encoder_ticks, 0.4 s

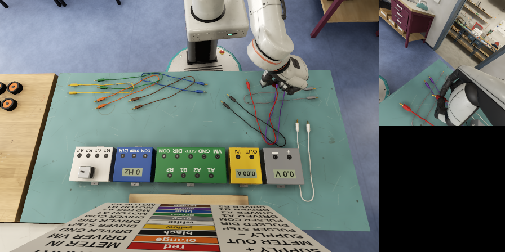R joints -8 19 100 -121 -79 99, 539 191 122, -4 -7 -100, -10 99 -7, 0, tips 25 52 155, 27 77 157, 9 64 89, -15 61 79, -32 60 72. Torso joints 495. Base. Camera 896 -118 774, -32 -2 -95, 7 100 -5
1952,2264,3189,672,1153,3176,0,25,52,155,27,77,157,9,64,89,-15,61,79,-32,60,72,495,0,0,2048

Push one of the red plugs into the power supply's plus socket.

1937,2195,3248,637,1338,3066,0,26,64,149,28,67,152,9,64,90,-15,61,79,-31,60,72,495,0,0,2048
